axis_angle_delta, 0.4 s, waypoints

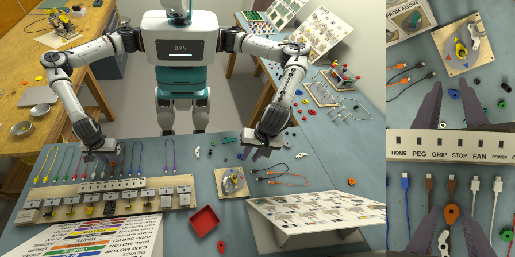R 503 -324 31, -1 0 -100, -4 -100 0, 41. L 557 275 153, 0 0 -100, -17 -99 0, 30. Base. Camera 865 25 782, -59 4 -81, 3 100 2

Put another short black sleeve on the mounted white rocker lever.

right position: 0.0 0.0 -0.2; rotation: -0.08 -0.99 0.12 0.3
left position: -10.7 12.0 -3.7; rotation: 0.01 0.14 0.99 3.2
base: 0.0 0.0 0.0
